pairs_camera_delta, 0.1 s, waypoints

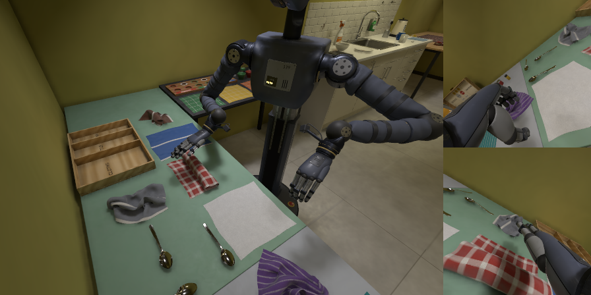R -120 51 992, -15 93 35, -82 8 -57, 30, tips 57 104 74, 27 144 97, 5 153 102, -17 145 98, -39 122 87. L 258 141 715, -11 87 49, 74 -26 63, 60, tips 15 -10 124, 21 -84 126, 4 -84 125, -12 -84 121, -27 -87 109. Base. Camera 732, 2 -79 -61

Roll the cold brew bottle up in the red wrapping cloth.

R: position x=+14 y=+0 z=+10 rotation rx=+0.8 ry=-2.1 rz=+3.6 grip=-1 thumb thumb_x=+0 thumb_y=+0 thumb_z=+0 index index_x=+0 index_y=-1 index_z=+1 middle middle_x=+0 middle_y=+0 middle_z=+1 ring ring_x=+0 ring_y=+0 ring_z=+0 little little_x=+0 little_y=+2 little_z=-2 | L: position x=+0 y=+0 z=+0 rotation rx=+0.0 ry=-0.4 rz=-0.3 grip=+1 thumb thumb_x=+0 thumb_y=+0 thumb_z=+0 index index_x=+0 index_y=+0 index_z=+0 middle middle_x=+0 middle_y=+0 middle_z=+0 ring ring_x=+0 ring_y=+0 ring_z=+0 little little_x=+0 little_y=+0 little_z=+0 | base forward=+0 left=+0 turn_left=+0.0
